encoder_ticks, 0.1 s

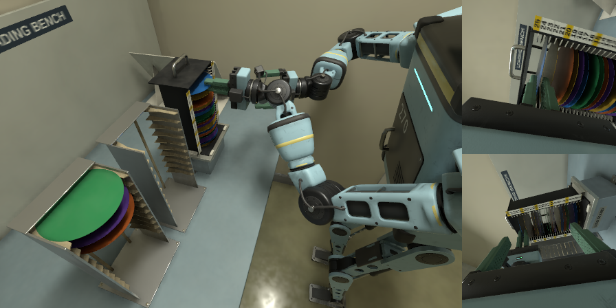R joints 75 55 -87 131 -27 -55 5, 505 -141 260, 93 37 0, 0 -1 -100, 110. L joints 54 -10 -39 92 -39 -61 -45, 631 -21 335, 100 -1 0, 0 0 -100, 10. Torso joints 499. Base. Camera 361 543 694, 24 -64 -73, -95 -31 -4
2904,2676,1058,3538,1740,1426,2105,110,2664,1937,1599,3091,1599,1356,1536,10,499,0,0,2048

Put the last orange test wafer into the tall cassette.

2904,2676,1058,3538,1740,1426,2105,110,2661,1938,1598,3097,1598,1353,1535,10,499,0,0,2048
